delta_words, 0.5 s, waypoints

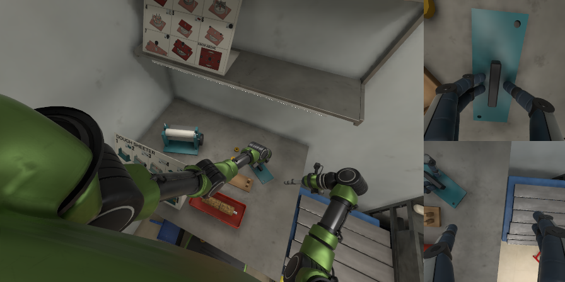R 426 805 261, 7 98 16, 96 -3 -27, 126, tips 0 -75 146, 12 74 147, -12 74 147. L 273 949 441, 0 100 0, 88 0 47, 30, tips 0 24 145, 12 -23 147, -12 -23 147. Base. Head 26 57. Camera 1834, 0 84 54, 100 0 0

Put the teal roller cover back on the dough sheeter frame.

R right 0 L down 1 near 1 close 11t500495500i500507500m500506500 B500500500 E499500
